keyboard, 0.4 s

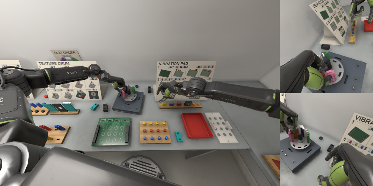R 120 445 361, -41 91 -7, -18 0 98, 28, tips 15 17 124, 15 77 125, 6 43 74, -10 40 66, -21 39 59. L -120 483 439, 25 93 -27, -77 2 -63, 0, tips 15 -36 124, 17 -55 125, 7 -45 63, -10 -43 56, -22 -42 50. Base. Camera 609, 0 75 66, 100 0 0

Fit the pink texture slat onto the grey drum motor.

L> f6 w1 q1
